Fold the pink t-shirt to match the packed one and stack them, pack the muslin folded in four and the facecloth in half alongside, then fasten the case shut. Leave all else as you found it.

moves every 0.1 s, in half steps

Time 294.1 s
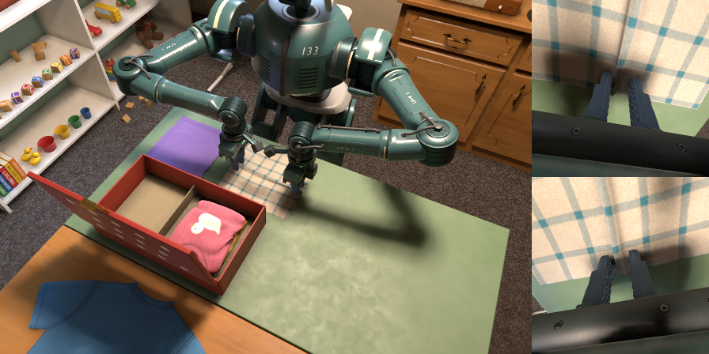C552 R477737442500600500454500411021e408675470 L520737419500600500547500588021e591667400

hold
hold
R500502500500500500495 L500502500500500500496
hold
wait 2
R500502500500500500497 L500502500500500500495
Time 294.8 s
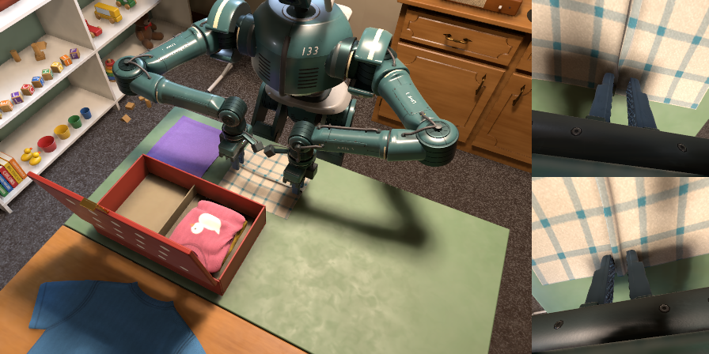C552 R477737442500600500454500411016e408675470 L520737419500600500547500588017e591667400

R500502500500500500497
hold
hold
R500502500500500500493 L500502500500500500495
R500502500500500500493
L500502500500500500503
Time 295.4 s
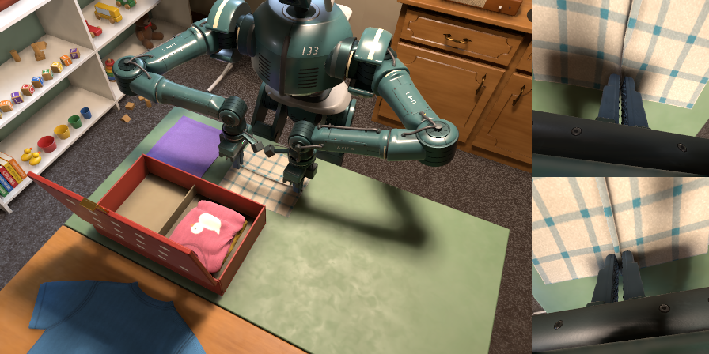C552 R477737442500600499454499411007e408675470 L520737419500600500547500588005e591667400

hold
L500502500500500500495
hold
hold
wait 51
R500498500 L501498498
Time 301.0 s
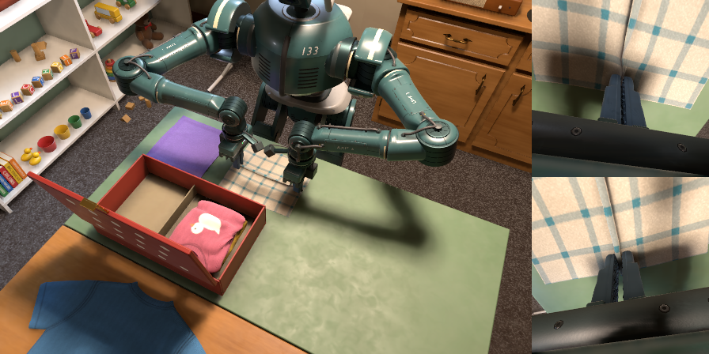C552 R477737442500600499454499411007e408675470 L520737419500600500547500588002e591667400

R500494500 L501494498
R498488499 L500488500
R498482499 L498484499
R498478499 L498478496
R498478499 L498476496
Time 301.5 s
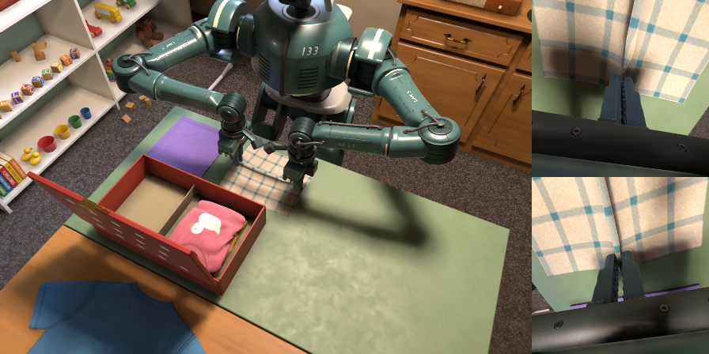C552 R477733442500600500454499411007e407673470 L520732419500600500547500588002e592666401

R498478499e503480500 L500478497
R500482497 L498482499
R500486497 L498486499
R498490499 L498490499
hold
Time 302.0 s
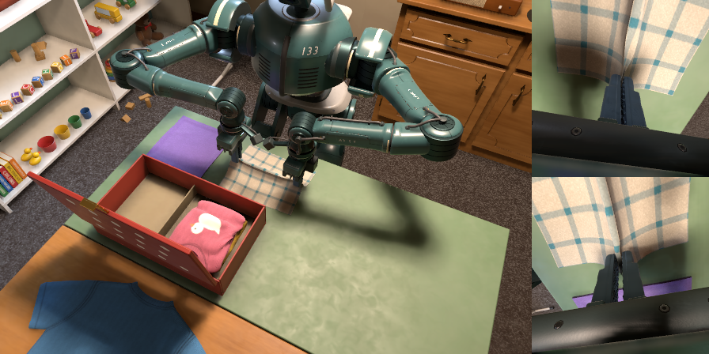C552 R476729441500600499454499411007e407670471 L520728418500600500547500588002e592663401

hold
hold
R500494497 L501494498
R498488496 L500488497
R498484496499500502500 L498484496497500500500
R497482495 L497482495
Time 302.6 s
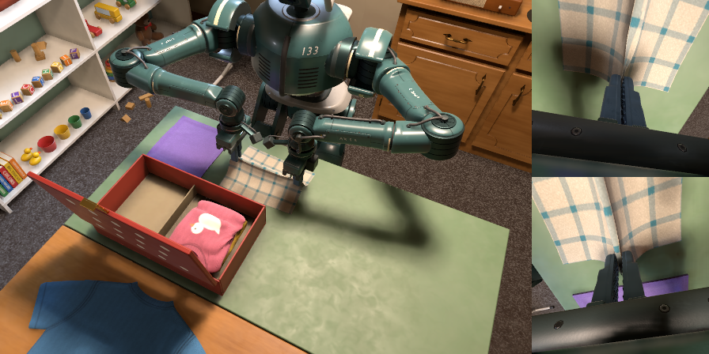C552 R476727440499600499453499411007e407668471 L520726418500600499547501588002e592662401

R496476492496500502500 L493476492496500502500
R493472489496500502500 L493472489496500502500
R493468487496500502500 L493468487496500502500
R491466483495500503500 L491466483496500502500
R489466481493500502500 L489466478493500502500
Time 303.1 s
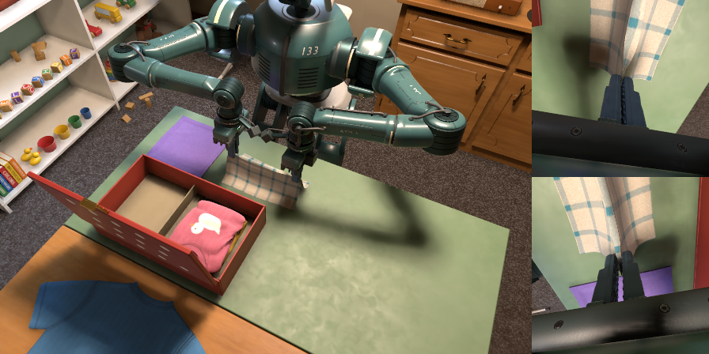C552 R474719437497600495454495412007e407664471 L518718414498600495547505588002e592659401

R489466478493500502500 L489466478493500502500e496476505
R487468474495500503500 L489468476495500503500
R487470474495500503500 L487470474495500503500
R489474476496500502500 L487476474495500503500
R488480480496500502500 L486480479494500501500
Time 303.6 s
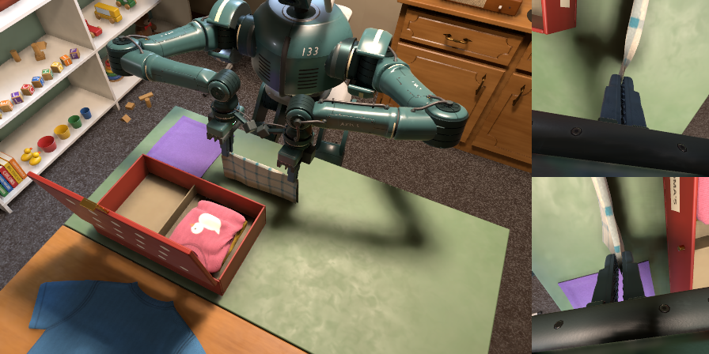C552 R471710431495599490454489412007e407660472 L515710408495599490547511588002e591654402

R489484481496500502500 L489484481496500502500
R491488483 L493486484496500502500
R493490487497500500500 L494490485
R495494491 L493494489
R497496495 L497496495
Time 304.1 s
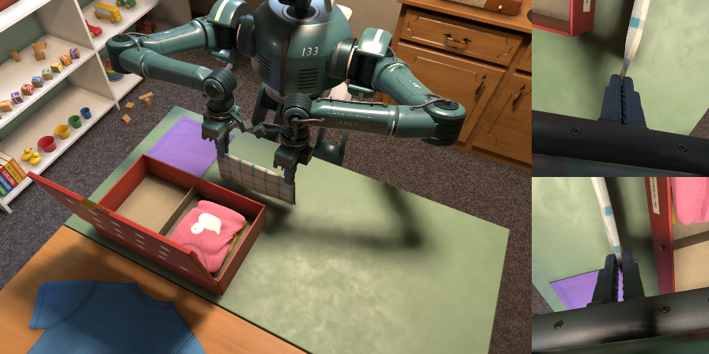C552 R469707427495599487454486412007e407659472 L512707404495599488547514587002e590653402

hold
hold
hold
hold
hold
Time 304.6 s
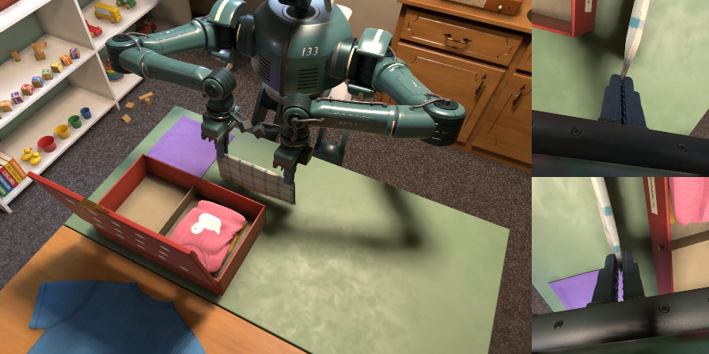C552 R469707426494599487454486412007e407659472 L512707404494599487547514587002e590653402

hold
hold
hold
hold
hold
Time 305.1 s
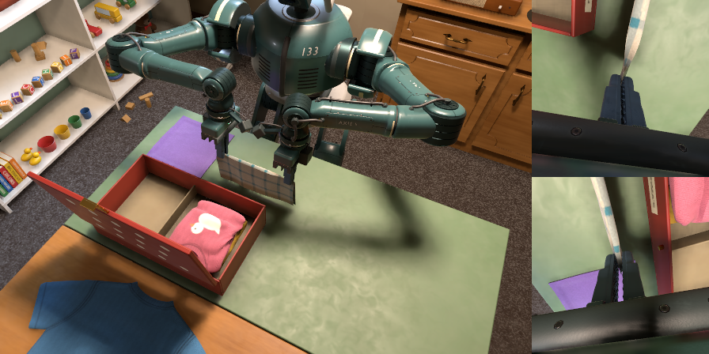C552 R469707426494599487454486412007e407659472 L512707404495599487547514587002e590653402

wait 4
R502504501 L500504503
R503508505 L503508505
R504510508 L504510508
R504510508 L505510509
R504512511 L507512511
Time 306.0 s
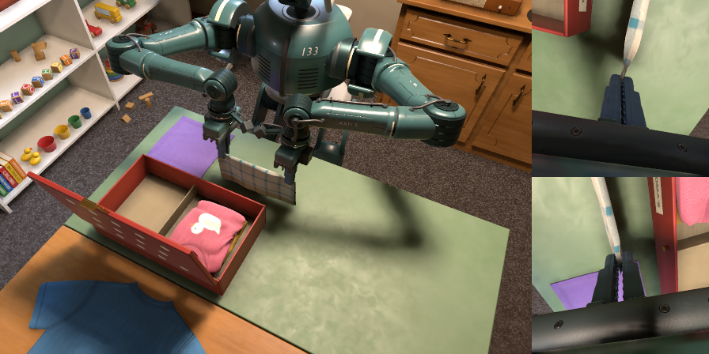C552 R469709428495599487454486412007e407660472 L513708405494599487547514587002e590654402

R506514512 L507514511
R507516513 L507516513
R509518517 L507520516
R511522519 L509522520
R512524520 L511524522
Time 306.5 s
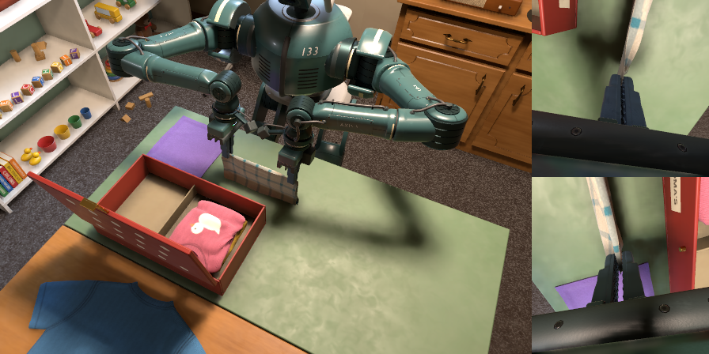C552 R472714432495599487454486412007e407662472 L515713409495599487547514587002e592656402

R511526522e501502498 L512524523
R511526524e501504498 L512526523
R513528526 L514528524
R514530527 L514530527e506508499
R514530527 L514530527e503506500
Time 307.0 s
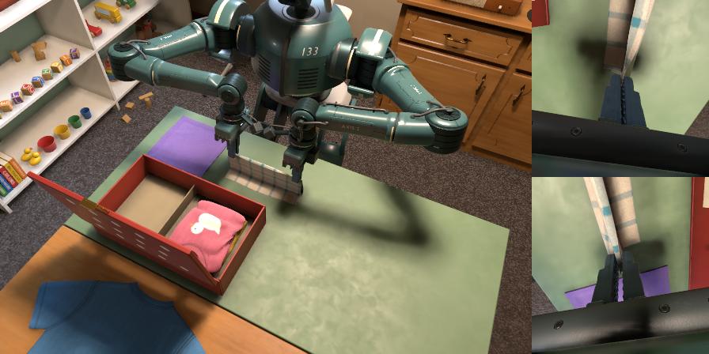C552 R475721439495599487454486412007e407664471 L519721416494599487547514587002e593659402

R514530527 L514530527
R513528526503500500500 L514528527503500500500
R513526526 L513528526
R512526523 L512526523
R511524522 L511524522501500498500
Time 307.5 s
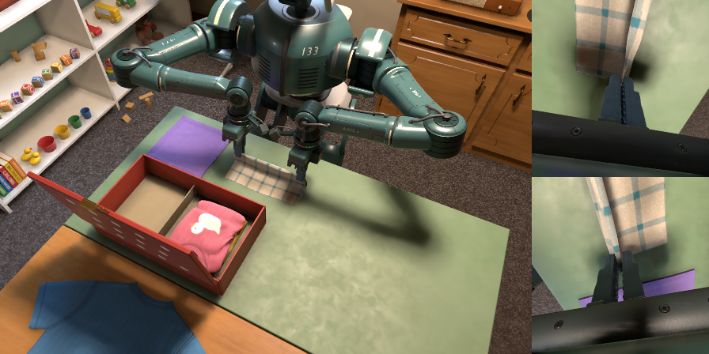C552 R479729445495599489454487412007e409668469 L522728423495599488547513588002e594662401

R509522520501500498500 L511520522
R511518519 L511518519
R509516515 L510516516503500500500
R507514513503500500500 L507514513
R506512512 L506512512
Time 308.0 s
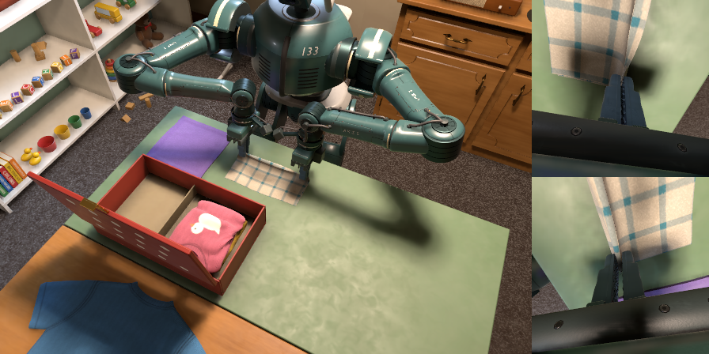C552 R481734450495599490454489412007e410671468 L525733427495599490546511588002e594665401

R505510509 L505510509
R505508509 L505508507
R504508508 L505508507
hold
hold
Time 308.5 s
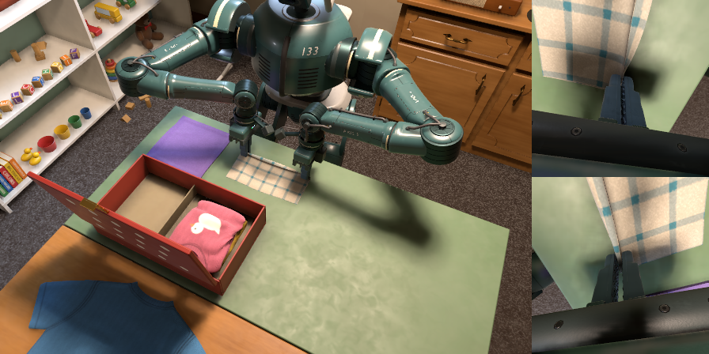C552 R482736452495599490454489412007e410673467 L526735429495599490547511588002e594666401

L500500500
hold
R500500500500500500504 L500500500501500498510
R500500503501500498500 L500500503501500498506
R502500504504500498505 L502500504504500498511
R502500507504500498500 L502500507504500498500
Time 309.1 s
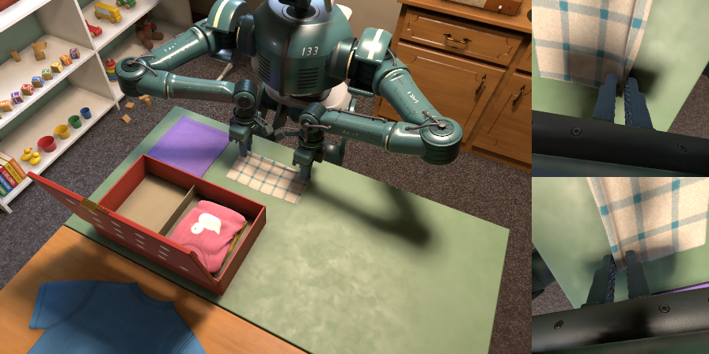C552 R482736453496600492454491412015e410673467 L526735430497600492547508588014e594667401

R504500508504500498506 L502500507504500498509
R504500508504500498500 L504500508504500498500
R504500508504500498506 L504500508504500498506
R505500509504500498500 L505500509504500498500
R504500511504500498505 L504500511504500498506
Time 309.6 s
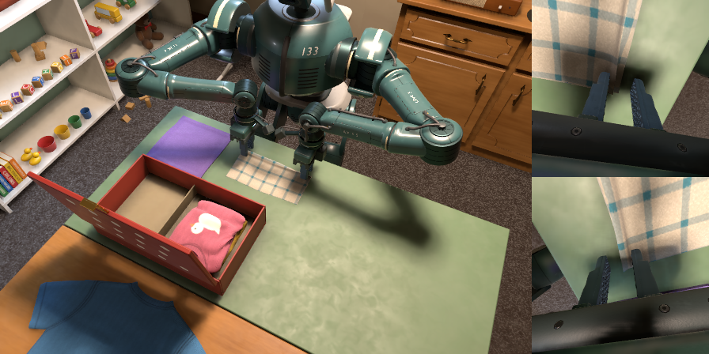C552 R484736455498600496454495412031e410674467 L527735432498600496547505588031e594667401

R506500512504500498500 L506500512504500498500
R506500512504500498500 L507500513504500498500
R507500516 L507500516
R508498519503500500500 L508498519503500500500
R508498519503500500500 L508496519504500498500e494492501
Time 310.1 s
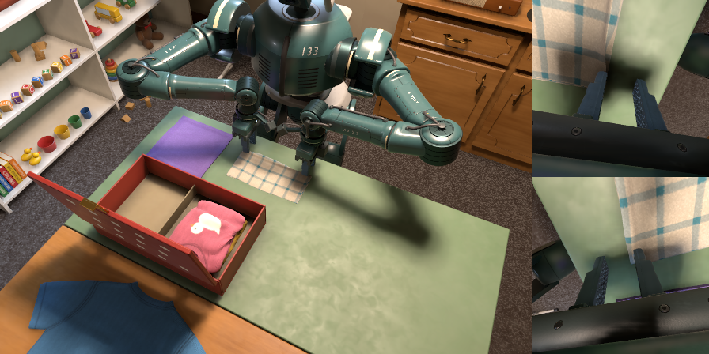C552 R485735459499600499453498412032e411674467 L529735437499600499547501588033e594667401

R506496515504500498503 L507496513
R504492508 L504494508504500498500
R502488501 L502490501507500498500
R500484500 L500484497
R498480499 L501480496504500498500
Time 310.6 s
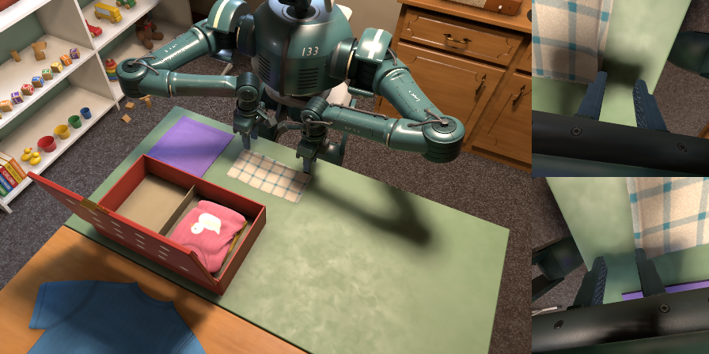C552 R486732461500600500453500411035e411673466 L530732438501600503547497588033e594665401

R500476497 L501478496505500497500
R500476497 L502478494505500497500
R498484499 L501484496504500498500
hold
R500500500
hold
L500500500
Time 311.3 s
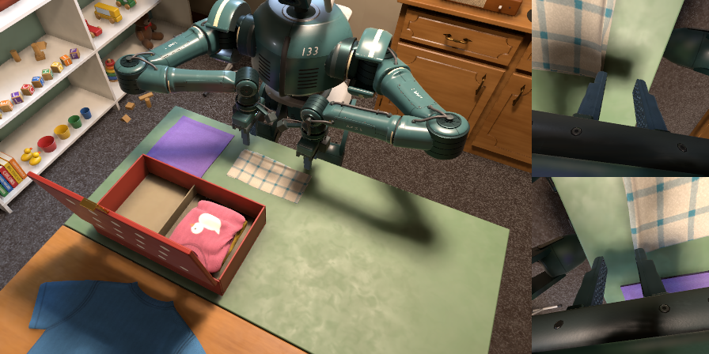C552 R486728461500600500453500412035e411671467 L530728437503600506547493588033e596663402

R501500498500504500500 L502496494500496500500
R501496496500508500500 L506492489500494500500
R501494496500510500500 L507490488500492500500
R501494496500510500500 L507488485498490499503
R502496494500510500500 L508488483498490499500
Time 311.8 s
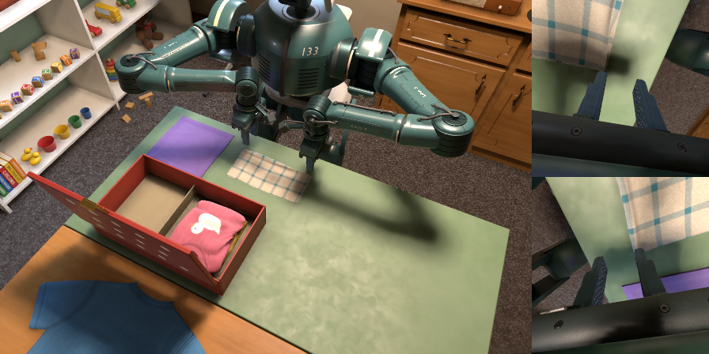C552 R486727460500600500448500415035e411670466 L531726434503600506541493591034e599662403

R503494493500512500500e503490497 L509486482500490500500
R503494493500514500500e505488497 L509484482500488500500
R502494491500516500500 L510484478498486499500
R502494491500518500500 L513482477498484499500
R503492490500520500500 L514480476498482499500
